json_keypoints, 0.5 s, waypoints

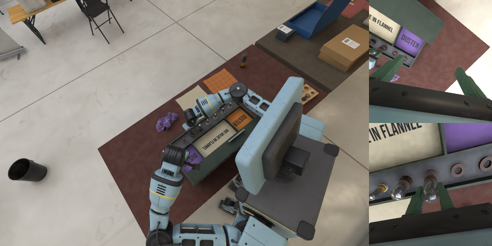R 536 -128 906, 0 0 -100, 34 94 0, 29. L 398 170 1201, 0 0 -100, 0 100 0, 110. Base. Camera 219 275 2036, 31 -33 -89, -84 -54 -9
{"right": {"points": [536.3, -128.7, 1025.9, 527.6, -151.2, 905.8, 544.3, -105.0, 906.0]}, "left": {"points": [397.7, 170.4, 1321.2, 397.6, 235.3, 1201.2, 397.9, 105.3, 1201.3]}, "base": [0.0, 0.0, 0.000]}

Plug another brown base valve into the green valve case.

{"right": {"points": [534.8, -128.7, 1011.0, 527.3, -148.9, 890.9, 542.4, -107.2, 891.1]}, "left": {"points": [397.2, 170.3, 1321.3, 397.2, 235.2, 1201.2, 397.5, 105.2, 1201.3]}, "base": [-0.1, -0.1, 0.000]}
